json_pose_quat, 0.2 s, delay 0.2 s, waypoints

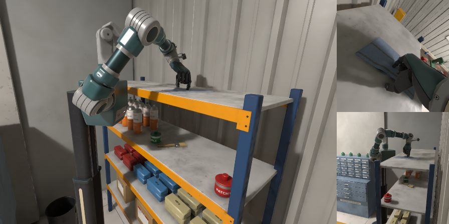R 417 114 1415, 1 1 -100, 71 -70 0, 36, tips 15 13 125, 15 83 126, 7 44 75, -10 40 66, -21 40 60. Camera 427 -751 1490, -9 97 -24, 99 10 3
{"arm": {"position": [0.417, 0.114, 1.415], "rotation": [0.001, -0.922, -0.387, -0.005], "gripper": 0.036, "thumb": [0.015, 0.013, 0.125], "index": [0.015, 0.083, 0.126], "middle": [0.007, 0.044, 0.075], "ring": [-0.010, 0.040, 0.066], "little": [-0.021, 0.040, 0.060]}}

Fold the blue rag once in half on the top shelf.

{"arm": {"position": [0.423, 0.104, 1.435], "rotation": [0.002, -0.923, -0.386, 0.000], "gripper": 0.026, "thumb": [0.015, 0.015, 0.125], "index": [0.015, 0.078, 0.126], "ring": [-0.010, 0.040, 0.067]}}
